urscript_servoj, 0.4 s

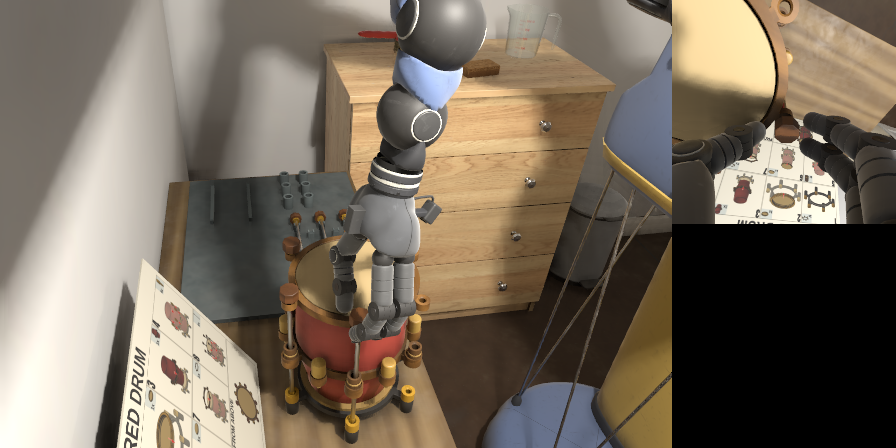R joints 112 6 -113 102 -59 4 81, 740 176 273, 21 13 -97, -27 96 7, 38, tips 0 -31 177, 15 30 178, -15 29 178. Torso joints 739. Base. Camera 889 672 782, -19 -79 -58, -98 21 3
servoj([1.9493, 0.1100, -1.9733, 1.7811, -1.0338, 0.0620, 1.4080])
rq_move(191)
set_thumb([0.000, -0.031, 0.177])
set_index([0.015, 0.030, 0.178])
set_middle([-0.015, 0.029, 0.178])
set_torso([0.739])
set_base([0.000, 0.000, 0.0000])

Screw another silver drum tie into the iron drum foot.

servoj([2.0234, 0.0116, -2.0837, 1.6406, -0.9993, 0.3726, 0.6491])
rq_move(192)
set_thumb([0.000, -0.031, 0.176])
set_index([0.015, 0.029, 0.178])
set_torso([0.738])
set_base([0.000, 0.000, -0.0001])
